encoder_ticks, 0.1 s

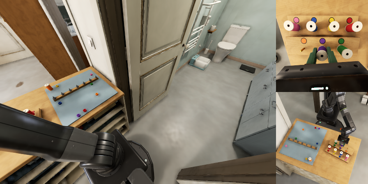R joints -46 36 77 -9 61 52, 513 331 98, 18 -1 -98, -4 -100 0, 29. Torso joints 396. Base. Head -45 48. Camera -113 -55 576, 47 -47 -74, -71 -71 0
1527,2453,2927,1946,2738,2642,29,396,0,0,2048,1535,2595

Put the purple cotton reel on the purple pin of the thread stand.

1526,2459,2932,1946,2727,2645,0,396,0,0,2048,1535,2595
